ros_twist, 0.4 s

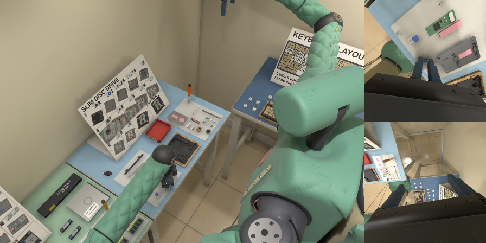R 543 -718 1226, 0 0 -100, 0 -100 0, 110. L 490 27 825, 0 0 -100, 62 -78 0, 14. Camera 174 535 1978, 27 -57 -78, -90 -44 0

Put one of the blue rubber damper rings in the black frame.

right_twist: {linear: {x: 0.000, y: 0.000, z: 0.000}, angular: {x: 0.00, y: 0.00, z: 0.00}}
right_gripper: {position: 0.110}
left_twist: {linear: {x: 0.002, y: 0.002, z: -0.001}, angular: {x: -0.02, y: -0.01, z: 0.00}}
left_gripper: {position: 0.010}
